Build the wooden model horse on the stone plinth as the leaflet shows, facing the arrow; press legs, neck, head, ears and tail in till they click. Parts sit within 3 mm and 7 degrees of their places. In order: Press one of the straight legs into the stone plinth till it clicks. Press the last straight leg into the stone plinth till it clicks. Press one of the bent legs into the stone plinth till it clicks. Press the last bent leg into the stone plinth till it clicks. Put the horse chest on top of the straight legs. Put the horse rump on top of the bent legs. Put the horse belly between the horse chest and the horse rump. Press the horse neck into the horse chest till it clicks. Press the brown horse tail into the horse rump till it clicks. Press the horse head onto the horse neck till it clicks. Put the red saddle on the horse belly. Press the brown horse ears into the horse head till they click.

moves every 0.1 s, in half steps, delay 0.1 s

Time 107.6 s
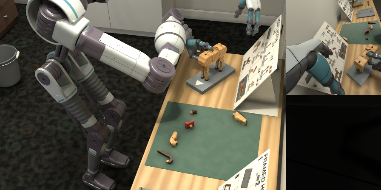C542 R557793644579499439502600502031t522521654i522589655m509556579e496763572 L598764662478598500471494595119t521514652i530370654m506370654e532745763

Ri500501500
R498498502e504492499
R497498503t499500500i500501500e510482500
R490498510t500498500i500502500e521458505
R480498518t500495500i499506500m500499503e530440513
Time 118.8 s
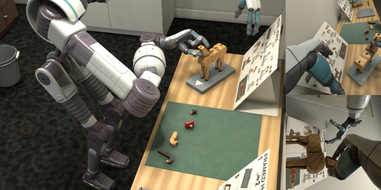C542 R547776632575519436563448558018t521532653i523584655m509556578e478763537 L598764662478598500471494595119t521514652i530370654m506370654e532745763

R498508500
R500506500
R500508500
Rt502510498i502489497
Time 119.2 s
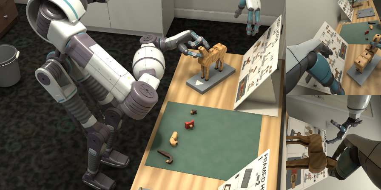C542 R547777632575519436562448558018t521532653i523585655m509556578e477765537 L598764662478598500471494595119t521514652i530370654m506370654e532745763

R500508500t503513498i502486497
Rt503515497i502484496
R500500500500500500500t503517496i503481495
Rt504518495i504478494
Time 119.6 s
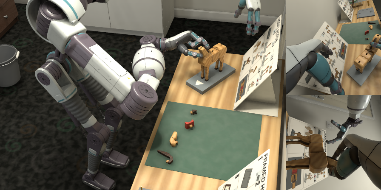C542 R547777632575519437562447558017t521533653i523585655m509556578e477765537 L598764662478598500471494595119t521514652i530370654m506370654e532745763

Ri503479494
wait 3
Ri503480495
R500500502t501508498i501490498
Rt500499500i500499500
Ri500501500
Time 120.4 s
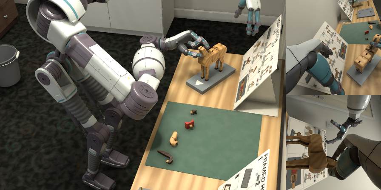C542 R547777632575519436562448558019t521531653i522585655m509556578e477765537 L598764662478598500471494595119t521514652i530370654m506370654e532745763

R500500500
R498498500t501500500i500501500
R497498503t501499500i500501500
R490496510t500494500i499505500m500500502
R480494518t500489500i499509500m500499507
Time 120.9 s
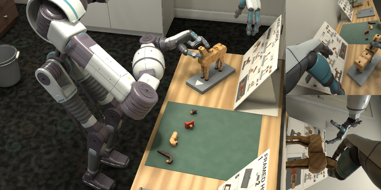C542 R546777633575519436562448558024t521528653i522590655m509556579e477766538 L598764662478598500471494595119t521514652i530370654m506370654e532745763

R470490526t500488500i499511500m500498509e494528519
R467490530t500488500i500511500m500498509e483548523
R470492526500500500500t500489500i500511500m500500507e473558523
R475494519t500489500i500511500m500501505e471554520
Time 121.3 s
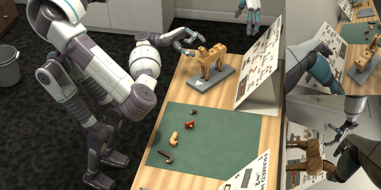C542 R540775638575519437562448558043t521515653i521602655m509554590e474775543 L598764662478598500471494595119t521514652i530370654m506370654e532745763

R485494511t500489500i500511500e481532512
Rt500489500i500511500
Rt500492500i500507500
hold
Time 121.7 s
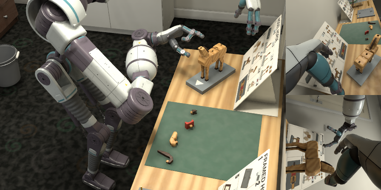C542 R538774639575519437562448558063t521502653i521616655m509555592e471779544 L598764662478598500471494595119t521514652i530370654m506370654e532745763

hold
Re518478500
Re537456498
Re545444502
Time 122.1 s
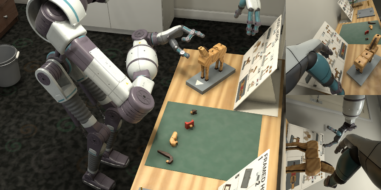C542 R538774639575519437562447558065t521500653i521616655m509555592e475774544 L598764662478598500471494595119t521514652i530370654m506370654e532745763

Re542444503
Re541444507
Re539448509
hold
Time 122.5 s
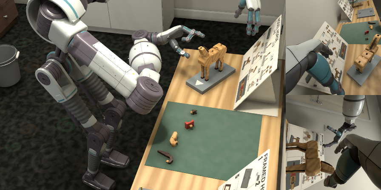C542 R538774639575518437562447559065t521500653i521616655m509555592e484762544 L598764662478598500471494595119t521514652i530370654m506370654e532745763

hold
hold
hold
R509478486497496516500e482498471
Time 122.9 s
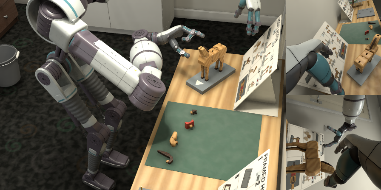C542 R538774640575519437562448558065t521500653i521616655m509555592e485761545 L598764662478598500471494595119t521514652i530370654m506370654e532745763

R517456469493492531500e472480443
R520450447491488541500e472448422
R519458432490486547500e471424410
R515470423489484549500e460412403
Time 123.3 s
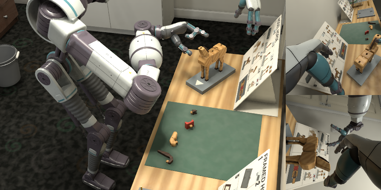C542 R542766630572535440569471566065t521500653i521616655m509555592e479752530 L598764662478598500471494595119t521514652i530370654m506370654e532745763

R510476416489484549500e448406403
R503486411491484549500e435406402
R496494405491482551500e422408405
R489504399491480549500e409412411
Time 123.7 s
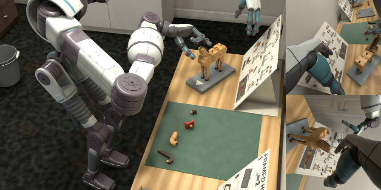C542 R542764612564554445565502576065t521500653i521616655m509555592e466732510 L598764662478598500471494595119t521514652i530370654m506370654e532745763

R484510396493478550500e401416419
R476518392496476548500e393424428
R471524389498476549500
R465532388498474547500
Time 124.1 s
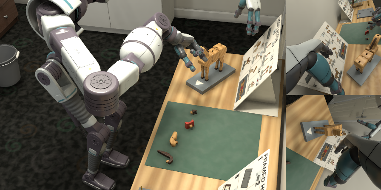C542 R537768590552570451546526585065t521500653i521616655m509555592e444717494 L598764662478598500471494595119t521514652i530370654m506370654e532745763

R461536389501472543500
R458542391501470541500
R456546390504470540500
R454550394504470538500e434496484
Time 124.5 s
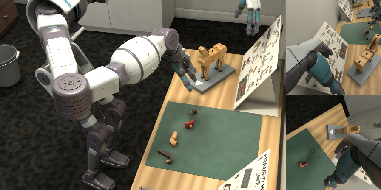C542 R528777567539583461517535592065t521500653i521616655m509555592e424712487 L598764662478598500471494595119t521514652i530370654m506370654e532745763

R451552395506470538500e447500489
R451554397506470536500e455508490
R448558399509470535500e466514495
R448560401509468535500e478518497
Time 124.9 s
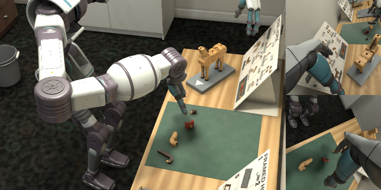C542 R516788546525593474487530594065t521500653i521616655m509555592e413713484 L598764662478598500471494595119t521514652i530370654m506370654e532745763

R448560401511466535500e492518500
R449566405511466535500e506520501
R452566410511468533500e518522504
R458566419512470531500e527526506
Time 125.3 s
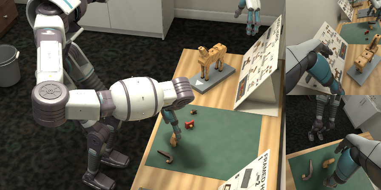C542 R505801527508599487459515590065t521500653i521616655m509555592e412718484 L598764662478598500471494595119t521514652i530370654m506370654e532745763

R468560432510472529500e539522509
R476560452505476524500
R484552468502482519500
R489534483499490512500
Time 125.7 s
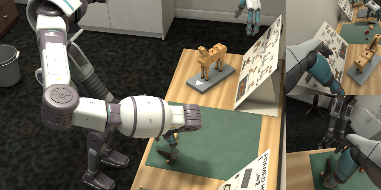C542 R500812516494600495443501582065t521500653i521616655m509555592e419722486 L598764662478598500471494595119t521514652i530370654m506370654e532745763

hold
R498504500497498503500
R498502500
hold
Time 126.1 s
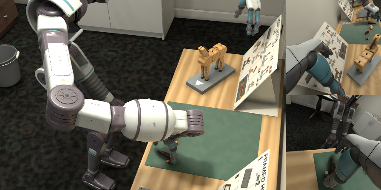C542 R499814516491599494441500581065t521500653i521616655m509555592e421723487 L598764662478598500471494595119t521514652i530370654m506370654e532745763

hold
hold
R500502500
R500508500
R500512500
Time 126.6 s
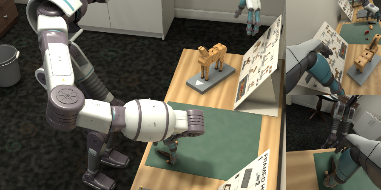C542 R499814515491599494441500581065t521500653i521616655m509555592e421724487 L598764662478598500471494595119t521514652i530370654m506370654e532745763

R500512500
R500510498
R500510498500498498500
R500510500
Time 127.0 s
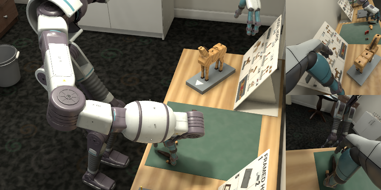C542 R499817515492599494441500580065t521500653i521616655m509555592e421725487 L598764662478598500471494595119t521514652i530370654m506370654e532745763

R498510500
R498510500
R500510500
R500510500
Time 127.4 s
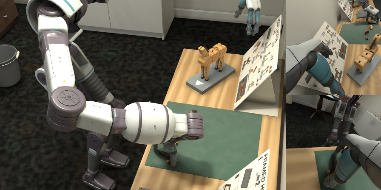C542 R499819515492599494440500580065t521500653i521616655m509555592e421726487 L598764662478598500471494595119t521514652i530370654m506370654e532745763

R500512500
R500512500
R500510500
R500500500
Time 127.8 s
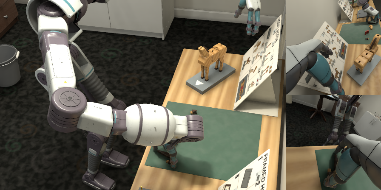C542 R499821515492599494440500580065t521500653i521616655m509555592e422727487 L598764662478598500471494595119t521514652i530370654m506370654e532745763

Rt500503500i500499500
Rt500507501i500495501m500499497
Rm500499496
Ri500495501
Rm500500496
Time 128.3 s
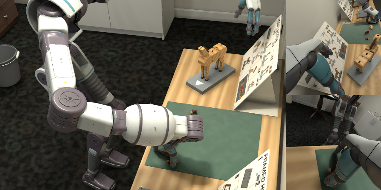C542 R499821515492599494440500580058t521505654i521613656m509554589e422726487 L598764662478598500471494595119t521514652i530370654m506370654e532745763

Rt500503500m500500496
Rt500508500i500494500m500500496
Rt501511500i501490500m500500496
Rt500511500i501490500m500500496
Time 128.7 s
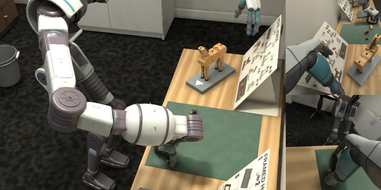C542 R499821515492599494440500580053t521508654i521609656m509554584e422726487 L598764662478598500471494595119t521514652i530370654m506370654e532745763

Rt500511500i501490500m500500496
Rt501512500i501490500m500501497
Ri501489500
Rt501512499m500502498
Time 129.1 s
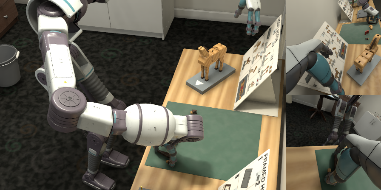C542 R499821515492599494440500580053t522509654i522609655m509556579e422726487 L598764662478598500471494595119t521514652i530370654m506370654e532745763

R500500500
R500496500
R500488500t500513500i501488500
R500480500
R499468516495500493500
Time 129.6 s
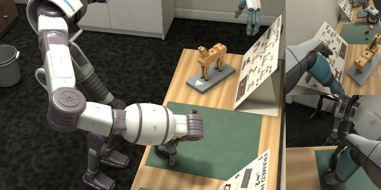C542 R499818515493600494440501580053t521509654i522609655m509556578e421726487 L598764662478598500471494595119t521514652i530370654m506370654e532745763

R497458540489502485500
R498456573485504476500
R502458603484504470500e467474491
R507462620483504468500e483476494
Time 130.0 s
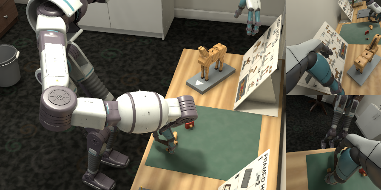C542 R499810529508598483443518580053t521510654i522609655m509556578e414721485 L598764662478598500471494595119t521514652i530370654m506370654e532745763

R512466625484504470500e502486498
R515472626484504470500e522494503
R517474627486504470500e543498509
R521476629486504472500e564502514
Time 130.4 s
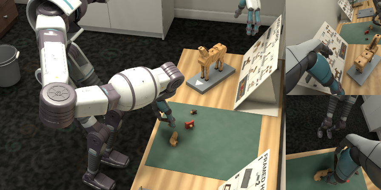C542 R503803555528591470453540578052t521510654i522609655m509556578e419719486 L598764662478597500471494595119t521514652i530370654m506370654e532745763

R525476628486506472500e585504523
R528478627486506472500e603506533
R530476625486504472500
R534478626485504474500
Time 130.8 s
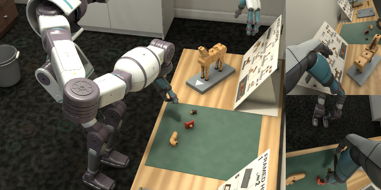C542 R510796585545578457467559573052t521510654i522609655m509556578e441720493 L598764662478598500471493595119t521514652i530370654m506370654e532745763

R536478625485504474500
R541480623485504474500e644508591
R543478622485504474500e643504607
R545478620485506476500e638502620
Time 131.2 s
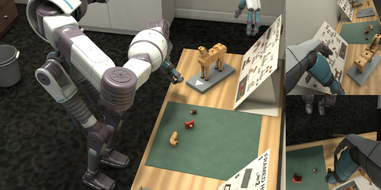C542 R519791611556563447482572567052t521510654i522609655m509556578e471722512 L598764662478598500471493595119t521514652i530370654m506370654e532745763

R548480619485506476500e627502632
R554478616483506476500e615498640
R559478615483506476500e603490645
R564478612483506476500t502513500
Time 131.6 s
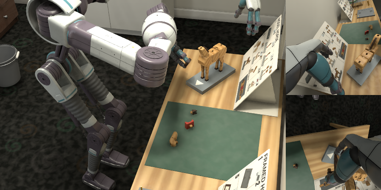C542 R531786635563546437499581558052t521510654i522609655m509556578e496721541 L598764662478597500471493595119t521514652i530370654m506370654e532745763

R571480608482506478500
R578480601482508478500e553522634
R586482594482508478500e532572626
R595486582482508480500e518590614
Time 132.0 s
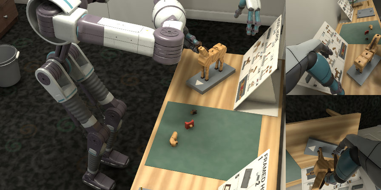C542 R548781656564528428515587547052t522510654i522609655m509556578e508727571 L598764662478598500471493595119t521514652i530370654m506370654e532745763

R604492566480510479500e510576606
R603504535480508479500e501562580
R592520500481506484500e488568545
R568534470484504488500e481564510
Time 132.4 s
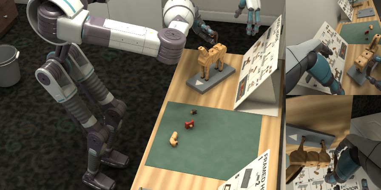C542 R568782661560510420529589534052t522510654i522609655m509556578e508742589 L598764662478598500471494595119t521514652i530370654m506370654e532745763

R540540456490502492500e476562487
R518532463e480548479
R507520479e489528485
R501506494498498500500
